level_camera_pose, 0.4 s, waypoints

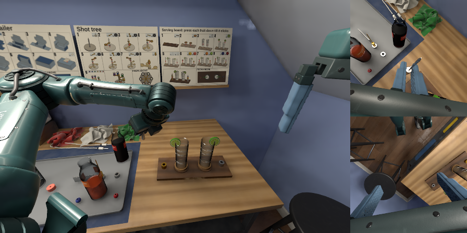R 225 105 143, 0 100 0, -90 0 44, 110. L -118 272 387, -43 78 46, 74 0 67, 11. Base. Head 26 29. Camera 510, 0 48 88, 100 0 0
R556526286500600500410500544110 L470568347457578546574500567011 B500500500 E500500

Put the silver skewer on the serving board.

L508562352464578551582500557000
